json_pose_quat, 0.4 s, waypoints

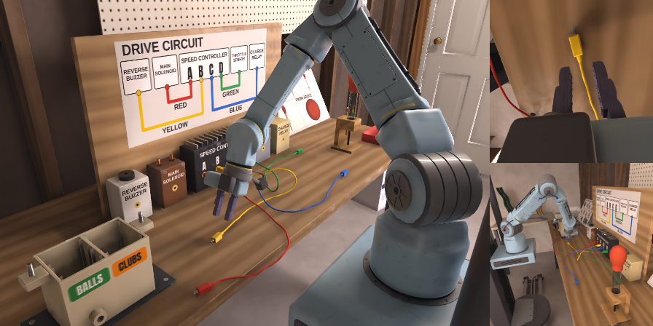R 458 69 59, -3 42 -91, 100 9 1, 24. Camera -63 600 523, 60 -69 -41, -75 -66 0
{"arm": {"position": [0.458, 0.069, 0.059], "rotation": [0.157, -0.659, -0.720, -0.148], "gripper": 0.024}}

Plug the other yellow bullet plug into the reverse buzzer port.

{"arm": {"position": [0.455, 0.089, 0.015], "rotation": [0.164, -0.629, -0.747, -0.139]}}
